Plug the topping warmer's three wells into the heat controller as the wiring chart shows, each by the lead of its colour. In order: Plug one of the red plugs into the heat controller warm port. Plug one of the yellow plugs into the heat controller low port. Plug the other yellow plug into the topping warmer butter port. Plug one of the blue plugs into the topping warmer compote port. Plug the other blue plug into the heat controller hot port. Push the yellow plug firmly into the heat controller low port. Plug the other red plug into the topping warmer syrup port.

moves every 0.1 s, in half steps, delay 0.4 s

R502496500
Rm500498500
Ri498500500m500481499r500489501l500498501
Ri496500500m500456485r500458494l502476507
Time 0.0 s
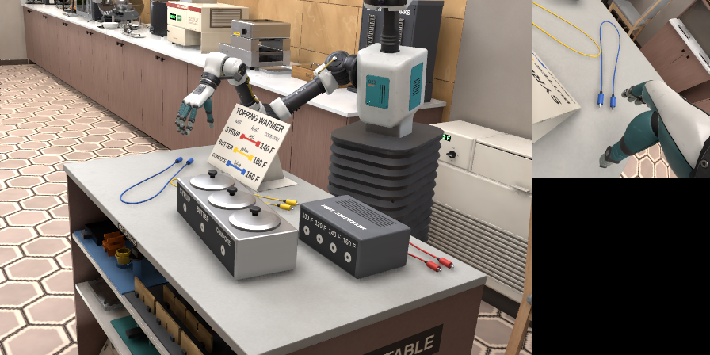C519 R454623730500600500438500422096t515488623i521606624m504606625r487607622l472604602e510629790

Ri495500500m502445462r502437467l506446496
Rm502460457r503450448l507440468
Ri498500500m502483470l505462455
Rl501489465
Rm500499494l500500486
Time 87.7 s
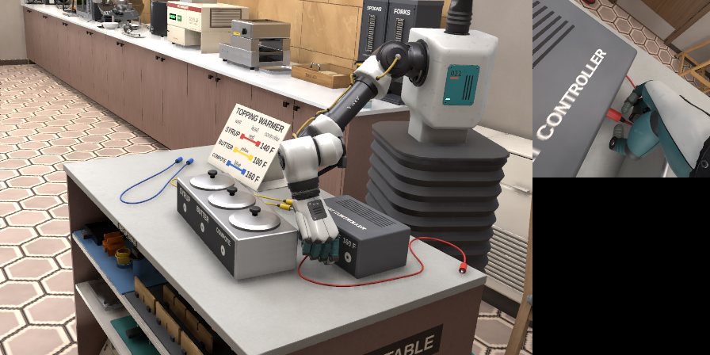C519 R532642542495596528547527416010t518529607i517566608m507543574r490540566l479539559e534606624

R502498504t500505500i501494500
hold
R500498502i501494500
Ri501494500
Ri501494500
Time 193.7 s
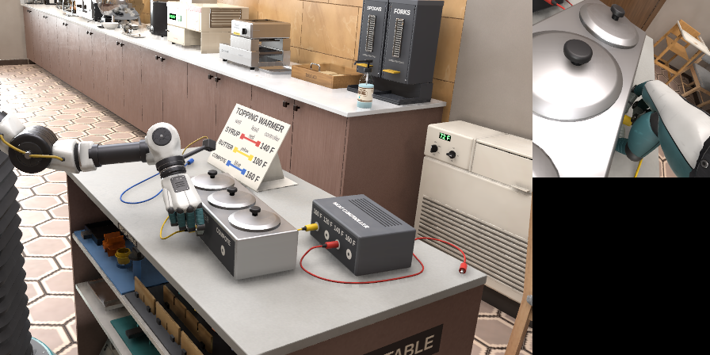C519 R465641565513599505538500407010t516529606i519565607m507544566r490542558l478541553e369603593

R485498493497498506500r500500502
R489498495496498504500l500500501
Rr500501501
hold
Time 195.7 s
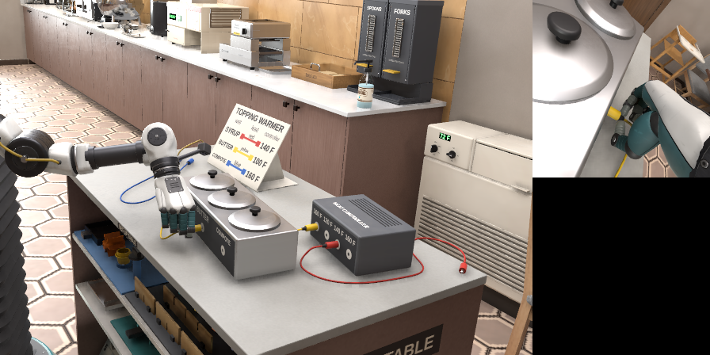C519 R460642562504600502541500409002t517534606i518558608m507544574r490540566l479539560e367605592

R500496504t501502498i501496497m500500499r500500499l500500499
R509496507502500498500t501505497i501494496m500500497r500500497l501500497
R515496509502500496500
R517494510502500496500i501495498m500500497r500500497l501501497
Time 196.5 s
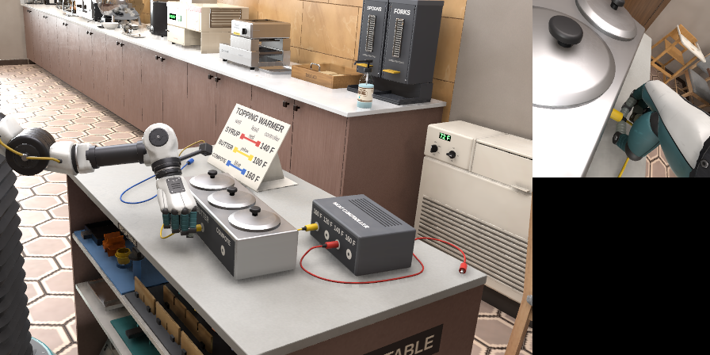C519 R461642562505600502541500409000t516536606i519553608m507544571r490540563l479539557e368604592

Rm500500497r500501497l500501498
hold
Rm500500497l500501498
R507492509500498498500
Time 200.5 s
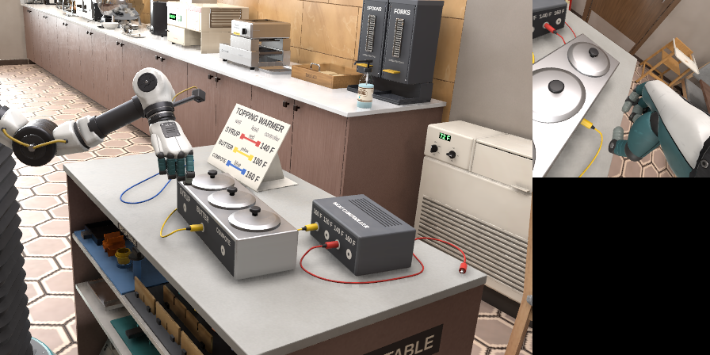C519 R458611563506600503546500411015t517526607i517568608m507543574r490540566l479539560e372599592

B495523533
B493532546
B491540557
B489546567
B488550573
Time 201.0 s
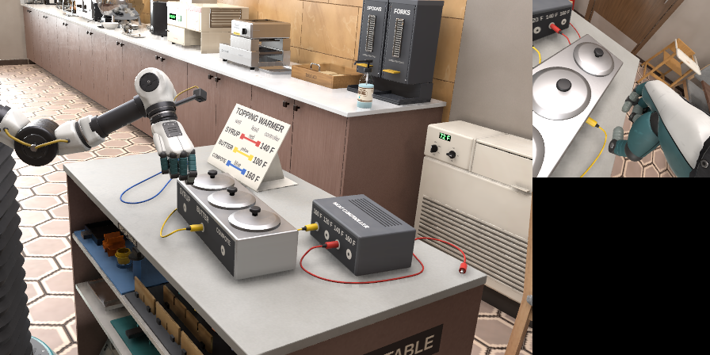C519 R459611567506600503548500412015t517526607i517568608m507543574r490540566l479539560e373599596

B487552577
B486553578
B486552577
B487550574
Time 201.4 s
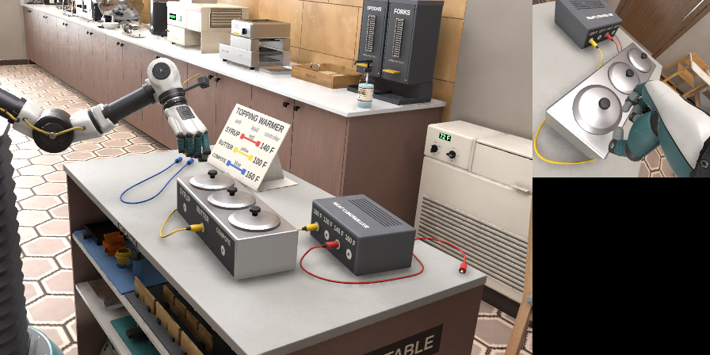C519 R462611611505600504561500421015t517526607i517568608m507543574r490540566l479539560e372599624

B489545566
B491539557
B493531545
B495522532
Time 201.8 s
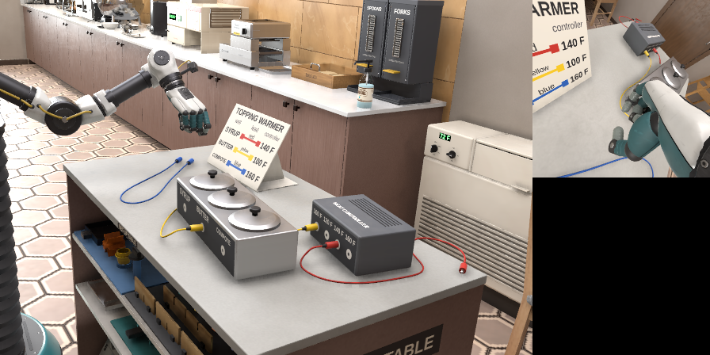C519 R454611669504600505577500437015t517526607i517568608m507543574r490540566l479539560e364599662

B497511517
hold
hold
hold
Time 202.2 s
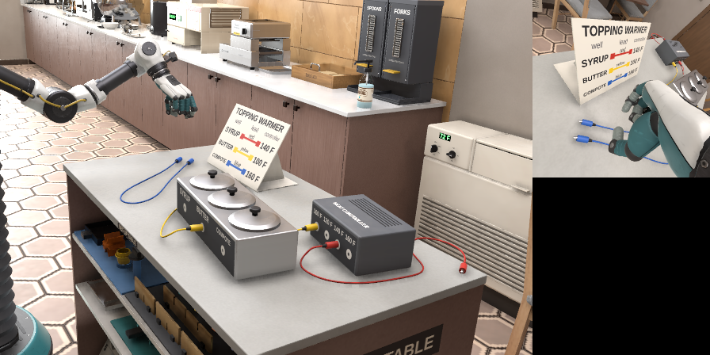C519 R440611712504600505587499450015t517526607i517568608m507543574r490540566l479539560e352599689

hold
hold
hold
hold
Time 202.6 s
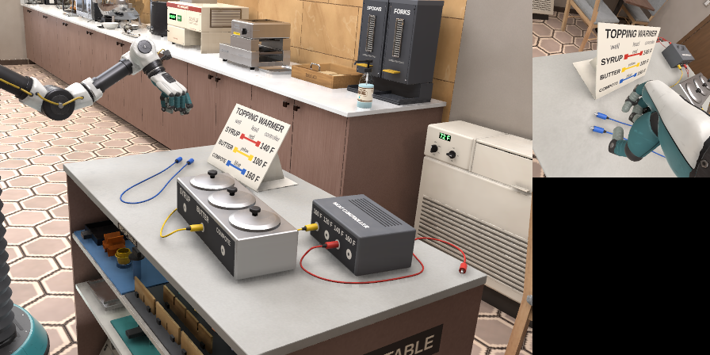C519 R437611718503600505588500453015t517526607i517568608m507543574r490540566l479539560e350599694

hold
hold
hold
R490522499500494500500t499494500i499506500
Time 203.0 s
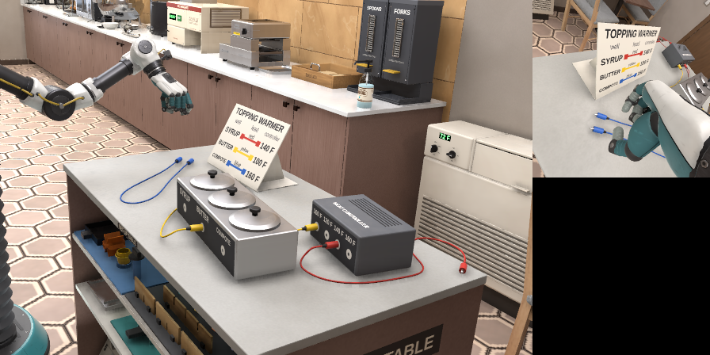C519 R437611718503600505588500453015t517526607i517568608m507543574r490540566l479539560e350599694

R482546498500488500500t498486506i498517509
R478562496500486500500t499482514i498525517
R479558496502486498500t499475516i499530513
R480560498502486500500t502475509
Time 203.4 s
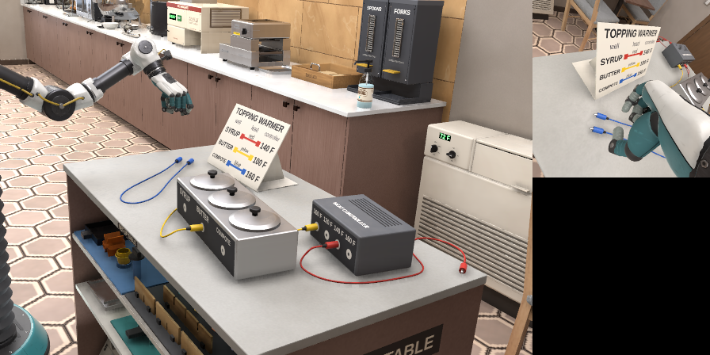C519 R437611718503600505588500453015t517526607i517568608m507543574r490540566l479539560e350599694

R480562498500486500500t500483502i501509500
R480560498500486500500t499492499
R480558500500486500500
R488550499
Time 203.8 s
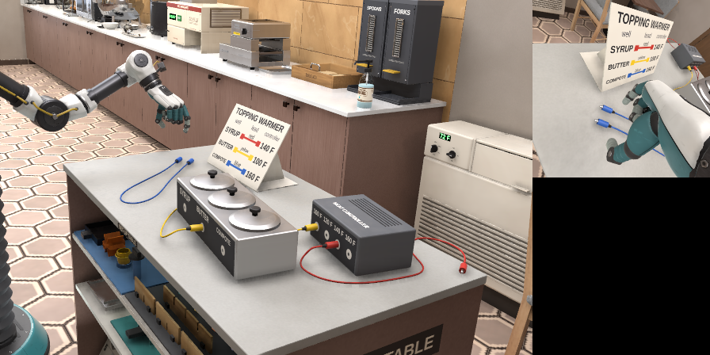C519 R434622718503600506592500461050t516505621i514596624m507543574r490540566l479539560e345607690

R494542501
R498532500
R498526502
R498518500
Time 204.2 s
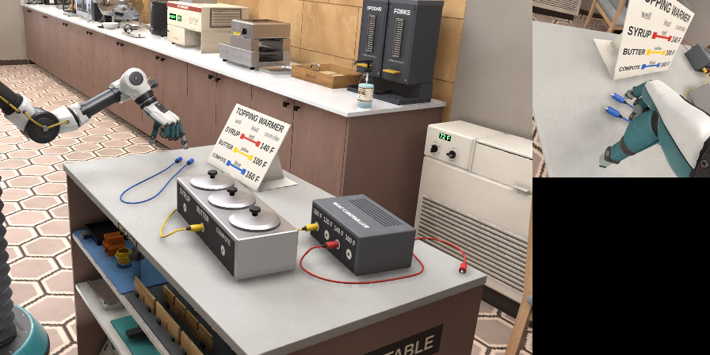C519 R430635717502600506595500470072t515488623i515606624m507543574r490540566l479539560e339614685

R496508500
R494500501
R488498501
R484496504
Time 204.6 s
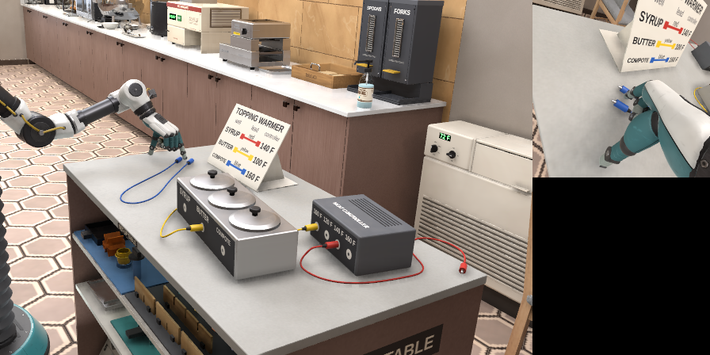C519 R430643717502600506596500471072t515488623i515605624m507543574r490540566l479539560e337617684

R480496504
R476496504
R477496506
R477496506
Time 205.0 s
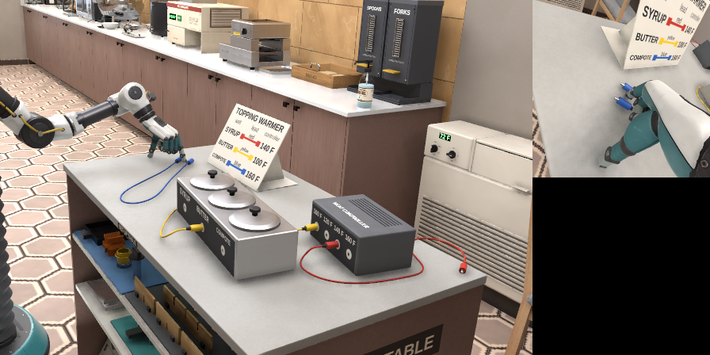C519 R429645718502600506596500471072t515488623i515605624m507543574r490540566l479539560e336617683

R479496506
R477498506
R479496508
R488492503
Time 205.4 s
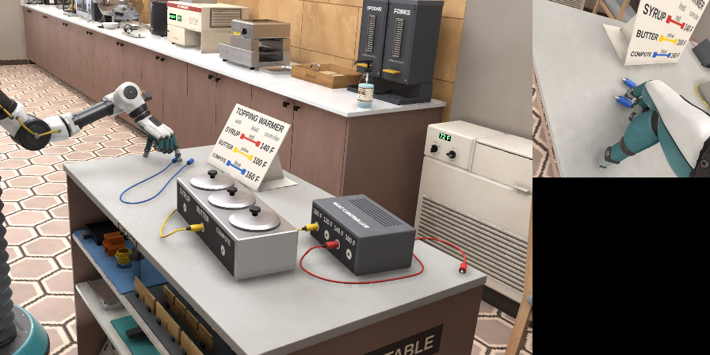C519 R425645719502600507596500471072t515488623i515606624m507543574r490540566l479539560e333619684

R498486500
R504478500
R506470499
R504474500
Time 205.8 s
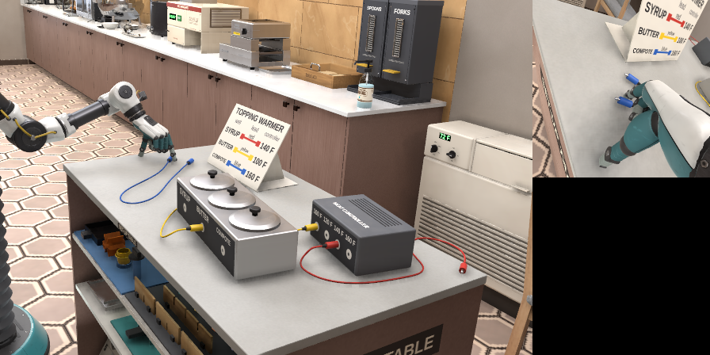C519 R421645720502600507596500471072t515488623i515606624m507543574r490540566l479539560e330620685

hold
hold
hold
R513498493502494500500t500511501i500489501
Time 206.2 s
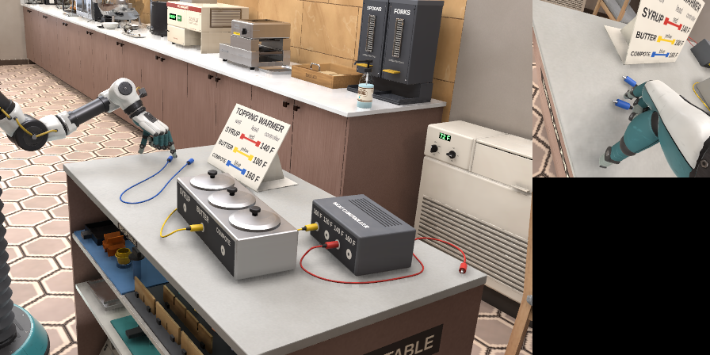C519 R422642720502600507596500471072t515488623i515606624m507543574r490540566l479539560e331619685

R527498487502488500500
R534498482502484500500t500513501i500487500
R531500485502484498500t500510496i499487489
R525500485502484498500t500512489i500486483
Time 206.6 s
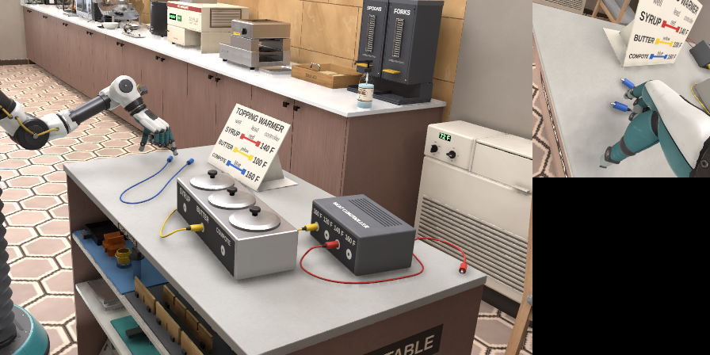C519 R422640720502600507596500472071t515488623i515605624m507543574r490540566l479539560e332619686

R517500490502484498500t501512483i501490485
R511502493500484500500t501509486i502490492
R506506495500486500500t501512492i501490498
R502512498502492500500t501511498i501495500
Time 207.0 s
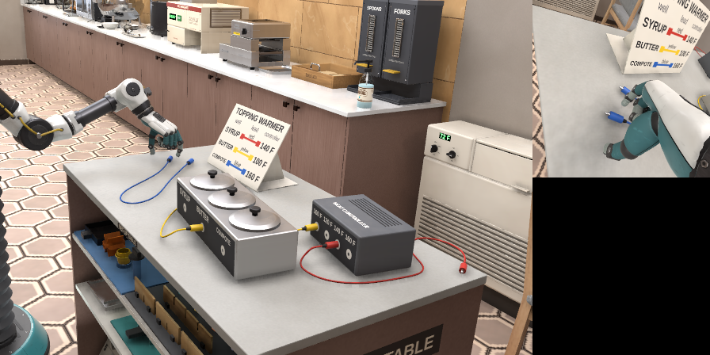C519 R429641717502600508598500482043t515505623i515584619m507543574r490540566l479539560e337618681

R498518500502496498500t500505499i500496500
R498522502i500498500
R498522502
R498518500500500500500t500502500
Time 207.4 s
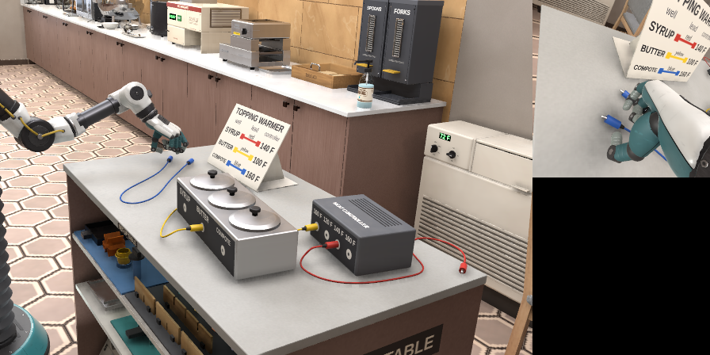C519 R432643715500600508600500492022t517520607i517571607m507543574r490540566l479539560e339618677

R496514500t500501500i500498500m500500499
Rt501502500i500499500m499500500
Ri500498499m500500499
R498496500i500501500m500500501
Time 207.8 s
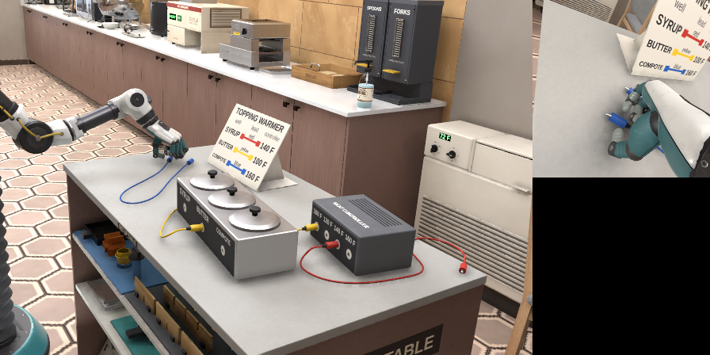C519 R432648715501600509600500493018t517523606i517568608m507543574r490540566l479539560e338619676

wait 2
R498498500
R496500498
R496500498m500500499
hold
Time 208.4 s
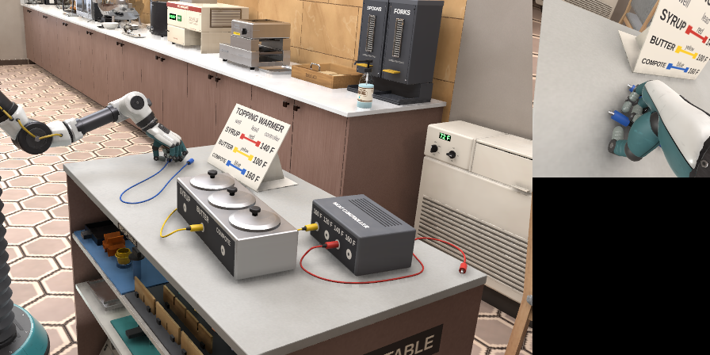C519 R432649715501600509600500494015t517526606i517568608m506543575r490540566l479539560e337620676

R498500500
Rt499500501
hold
Rt500505500i501495500
Ri500495500
Ri500495500
Ri500495500
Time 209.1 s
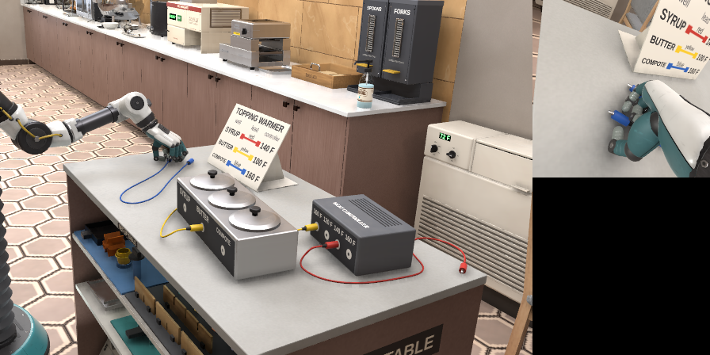C519 R432649715501600509600500494015t518526606i517568607m506543574r490540566l479539560e337620676

hold
Rt500502500i501495500
Rt500503500i501496500
Rt500504500i501496500
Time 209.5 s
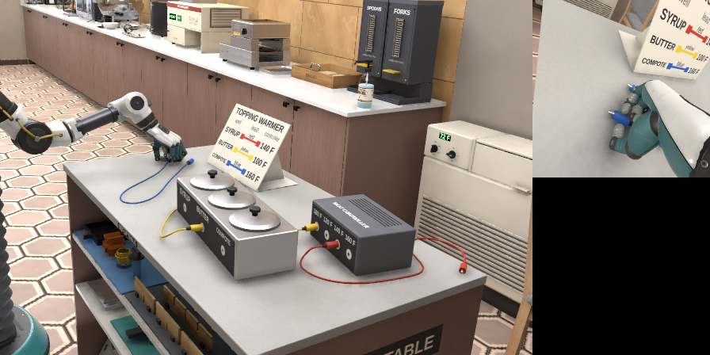C519 R432650715501600509600500494008t518530606i518563607m506543574r490540566l479539560e337620676

Rt500500499i500499500
Rt500502498i500497498m500500497r500500497l500500498
R496496500
R496490500t500504499i500497499m500500497r500500497l501500497
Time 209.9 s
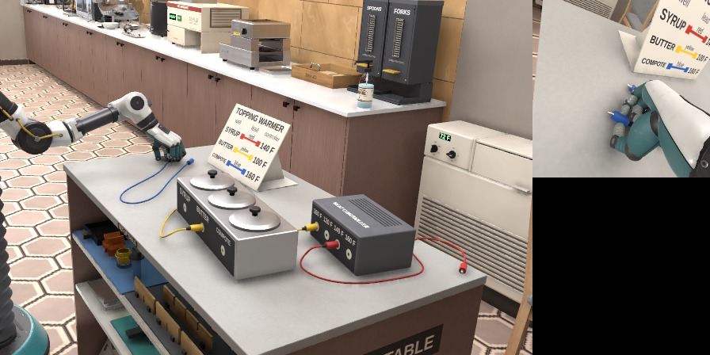C519 R432650715501600509600499493004t518532606i519559608m506543574r490540566l479539560e337620676

R496484500m500500497r500500497
R498478500m500500497l501501498
R498474500i501496498m500500497r500500497l500500498
R498474500
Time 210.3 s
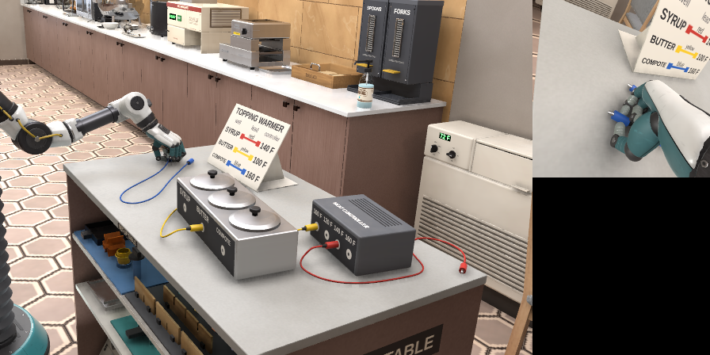C519 R432650715501600509600500494003t518533605i518558607m506543571r490540563l479539558e337620676

R498476500m500500497r500501498l500500498
R498476500
R498476500
R496478500m500501499r500501498l500501499
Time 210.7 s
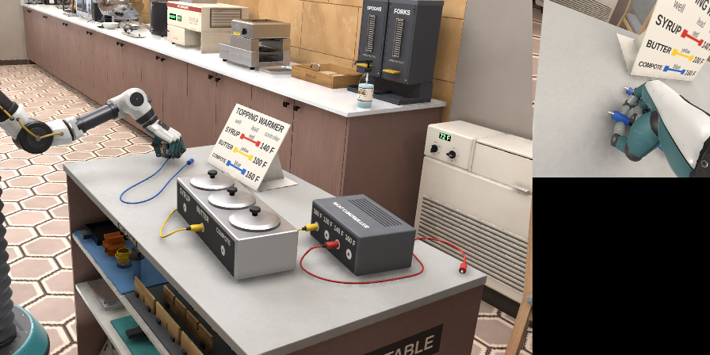C519 R432646715501600509600499494003t518533606i518559608m507543568r490540560l479540555e338619676

hold
hold
hold
R498484500
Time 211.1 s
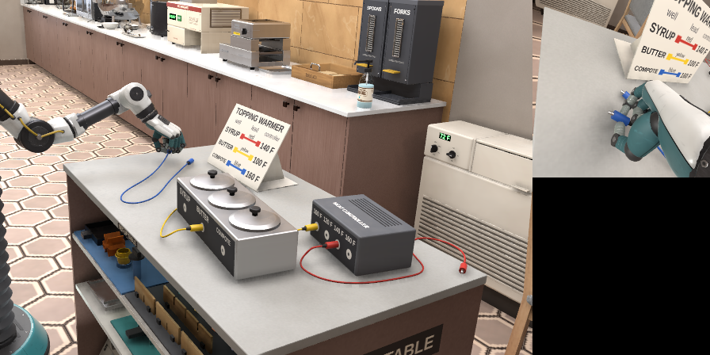C519 R432642715501600509600500493003t518533606i519559608m507543565r490541559l479540553e339619677

R498472498t501503498i501495497m500500499r500501499l500501499
R498464498i501494497
R496464500500502500500
R496464500500508500500m500501499l500500499
R496464498498514500500
